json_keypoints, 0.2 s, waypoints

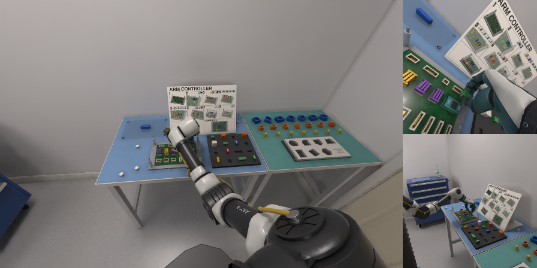R 603 -379 79, -3 -13 -99, 86 -50 4, 10, tips 15 34 124, 24 58 125, 7 59 125, -10 43 56, -22 42 51. Base. Head -36 40. Camera 87 -53 687, 58 -45 -68, -59 -81 3
{"arm": {"points": [606.0, -363.6, 198.4, 589.8, -371.7, 78.8, 615.7, -386.8, 80.1], "thumb": [14.9, 33.7, 123.7], "index": [24.0, 58.5, 125.2], "middle": [6.6, 58.9, 124.9], "ring": [-10.4, 43.1, 55.7], "little": [-21.9, 41.8, 50.8]}, "base": [0.0, 0.0, 0.000], "head": [-0.627, 0.697]}

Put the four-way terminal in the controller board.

{"arm": {"points": [626.1, -364.0, 191.5, 614.6, -374.6, 72.2, 631.8, -384.7, 73.1], "thumb": [18.8, 62.9, 110.6], "index": [21.1, 44.0, 119.2], "middle": [5.4, 44.9, 118.1], "ring": [-10.6, 43.4, 55.6], "little": [-21.5, 41.8, 50.7]}}
